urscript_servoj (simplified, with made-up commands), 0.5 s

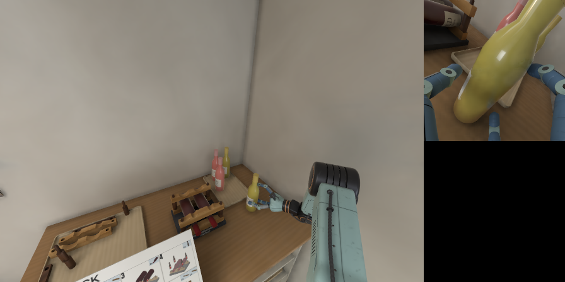R joints 56 60 95 95 77 -66, 501 -335 88, 89 40 -23, 41 -91 0, 104, tips 0 -60 147, 52 30 146, -52 30 147. Torso joints 320. Base. Camera 50 169 743, 80 -41 -44, -45 -89 0
servoj([0.9745, 1.0488, 1.6503, 1.6620, 1.3434, -1.1549])
rq_move(68)
set_thumb([0.000, -0.060, 0.147])
set_index([0.052, 0.030, 0.146])
set_middle([-0.052, 0.030, 0.147])
set_torso([0.320])
set_base([0.000, 0.000, 0.0000])

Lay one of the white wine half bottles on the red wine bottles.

servoj([0.9611, 1.0547, 1.6436, 1.6761, 1.3372, -1.1550])
rq_move(90)
set_thumb([0.000, -0.047, 0.147])
set_index([0.043, 0.025, 0.147])
set_middle([-0.044, 0.025, 0.147])
